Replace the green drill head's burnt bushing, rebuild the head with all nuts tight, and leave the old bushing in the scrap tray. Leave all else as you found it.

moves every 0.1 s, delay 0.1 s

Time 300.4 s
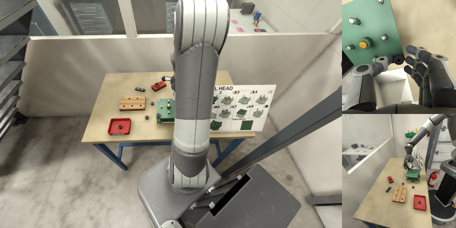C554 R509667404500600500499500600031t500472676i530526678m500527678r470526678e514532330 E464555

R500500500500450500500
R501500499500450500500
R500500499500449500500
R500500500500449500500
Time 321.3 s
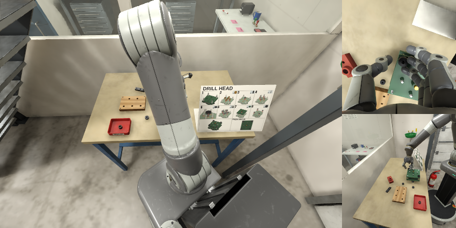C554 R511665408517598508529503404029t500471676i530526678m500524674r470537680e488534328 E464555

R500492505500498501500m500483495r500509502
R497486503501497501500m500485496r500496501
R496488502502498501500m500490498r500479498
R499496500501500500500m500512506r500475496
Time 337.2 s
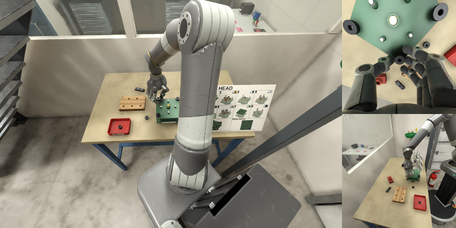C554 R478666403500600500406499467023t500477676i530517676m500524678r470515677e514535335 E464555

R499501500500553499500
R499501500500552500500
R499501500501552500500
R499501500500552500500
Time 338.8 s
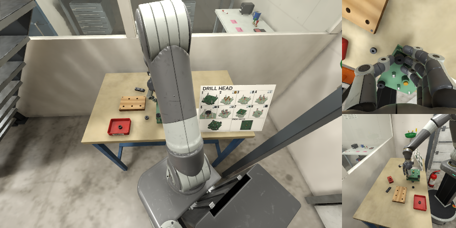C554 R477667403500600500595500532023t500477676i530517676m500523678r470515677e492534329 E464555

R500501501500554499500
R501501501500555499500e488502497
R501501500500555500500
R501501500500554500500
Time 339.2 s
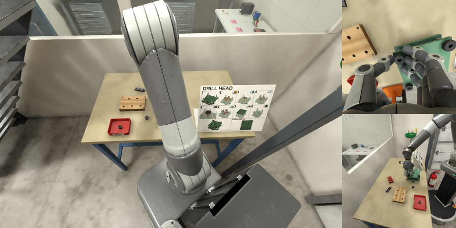C554 R477666403500600500581500442023t500477676i530517676m500523678r470515677e486535327 E464555

R501501500500554500500
R501501500500555500500
R501500500500546500500
R500501499500524500500
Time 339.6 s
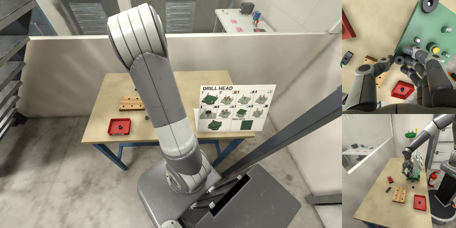C554 R477666403500600500523500403023t500477676i530517676m500523678r470515677e479536325 E464555

R500501499
hold
R500500500500500499500
hold
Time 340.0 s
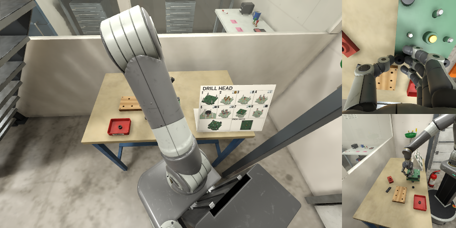C554 R477666403500600500510500401023t500477676i530517676m500523678r470515677e478536325 E464555

hold
Rt500504499m500495499
R500501499t500501500m500499500
Rt500499500i500501500m500501500r500501500
R500501500500496500500t500497500i500503500m500503500r500503500
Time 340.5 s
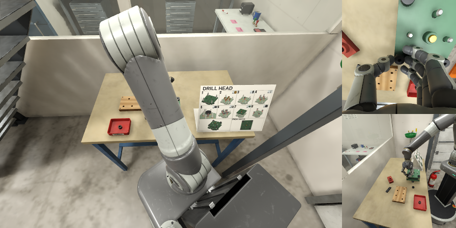C554 R477666403500600500511500401024t500476676i530517676m500524678r470515677e478536325 E464555

R500501500500476500500t500496500i500505500m500504500r500505500
R500500500500456500500i500504500
R501499500500447500500i500504501m500501500r500506501
R501500500500446500500i500504501m500499500r500506501
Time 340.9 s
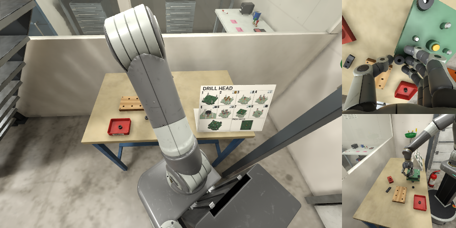C554 R477667403500600500562500422032t500472676i530522677m500527678r470520677e483535326 E464555

R500500500500446500500e519496505
R500500500499445500500i500503501
R500499500499446500500r500502500
R500500500500446501500
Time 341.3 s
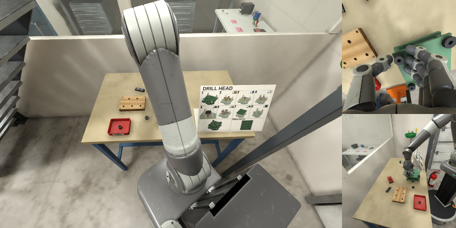C554 R477667403501600500599499483031t500472676i530525678m500526678r470525678e490534329 E464555

R500500500500446501500
R501500500500446500500
R500500500500446500500
R499500500500446500500
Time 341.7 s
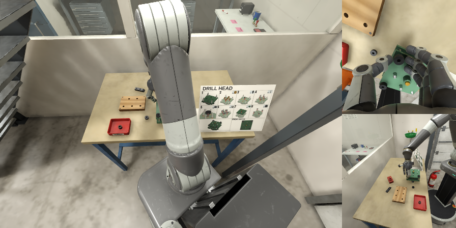C554 R477667403500600500571500570031t500472676i530525678m500526678r470526678e496534330 E464555

R500500500500446500500
R500500500500446500500
R500500500500446500500
R500500500500446500500
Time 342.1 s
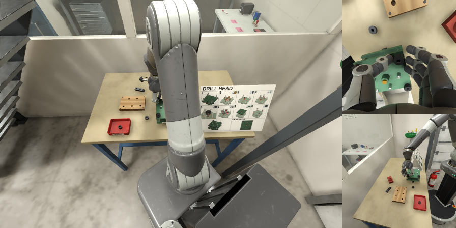C554 R477667403500600501506499600031t500472676i530525678m500526678r470526678e501534331 E464555

R500500499499446500500
R501500500499446500500
R501500500500446500500e516502505
R500500500500446500500
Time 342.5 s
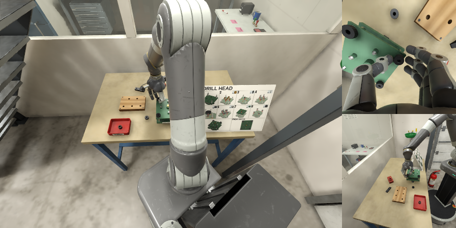C554 R477667403500600500430500572031t500472676i530525678m500526678r470526678e507534333 E464555

R500500500500445500500
R500500500500445500500
R500500500500446500500
R500500500500446500500
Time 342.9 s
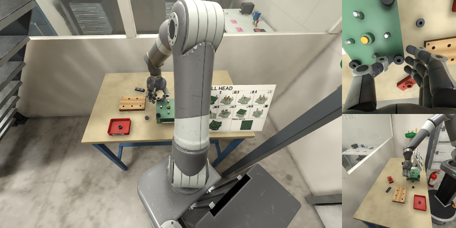C554 R477667403500600500400500496031t500472676i530525678m500526678r470526678e513535335 E464555

R500500500500446500500
R500500500500446500500t500505500i500496500m500496500r500497500
R500500500500446500500i500495500m500495500r500496500
R500500500500450500500t500505500m500495500
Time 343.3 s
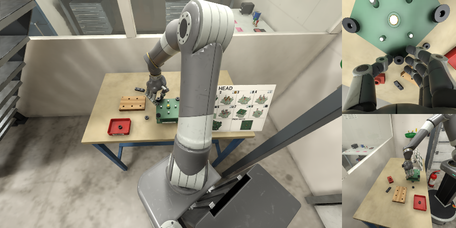C554 R477667403500600500445500417026t500474676i530523678m500524678r470524678e519537337 E464555

R500500500500469500500t500501500i500497500m500496500r500496500
R500500500500493500500t500503499i500499500m500498499r500501500
R500500500500522500500t500508497i500498499m500496498r500499499
R500500500500545500500t500512496i500496499m500494498r500497499
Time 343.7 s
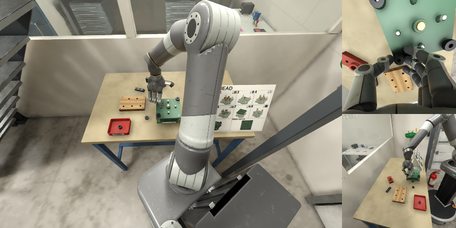C554 R477667403500600500456500410025t500476676i530520678m500524678r470522678e519537337 E464555

R499500500500554500500m500493498
R499500499500554500500t500511496i500496499m500492498r500496499
R499500499500554500500e489497496
R499500499500554500500m500491497
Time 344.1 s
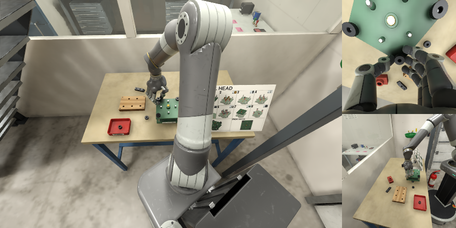C554 R478667403500600500404500472023t500478675i530516677m500524678r470518676e514535336 E464555

R498500499500555500500
R498500500500555500500r500499500
R498500500500554500500m500491498
R498499500500554500500
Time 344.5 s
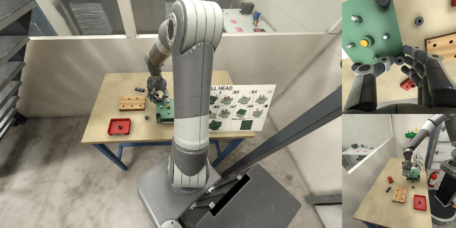C554 R478667403500600500410500544022t500478675i530516676m500523678r470517676e508534334 E464555

R499499501500554500500
R499500501500554500500
R499500501500554500500
R499500501501555500500
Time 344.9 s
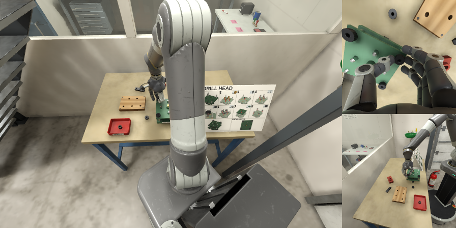C554 R477667403500600500482500598022t500478675i530516676m500523678r470517676e502534332 E464555

R499500502501555499500
R499499502500554500500
R500500502500554500500e491500498
R500500502500554500500
